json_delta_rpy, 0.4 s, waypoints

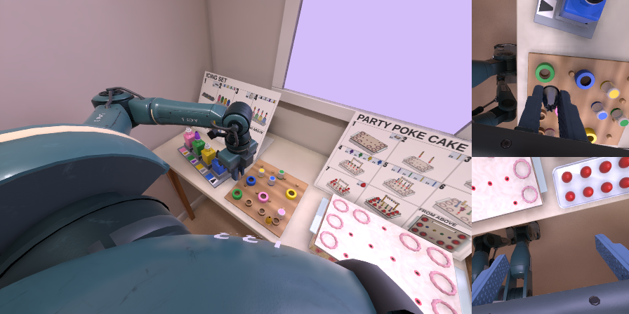R 300 -361 293, 0 0 -100, 0 -100 0, 110. L 346 239 125, 0 -1 -100, 99 -13 1, 20. Base. Head 38 46. Camera 93 50 534, 55 43 -72, 62 -79 0

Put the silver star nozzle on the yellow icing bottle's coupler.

{"right": {"position": {"x": 0.1, "y": -0.1, "z": 0.0}}, "left": {"position": {"x": 24.6, "y": 102.7, "z": 49.6}, "rotation": {"roll": 0.2, "pitch": 0.3, "yaw": 0.0}, "grip": 0.14}, "base": {"forward": 0.0, "left": -0.2, "turn_left": 0.0}, "head": {"pan": -0.1, "tilt": 0.0}}
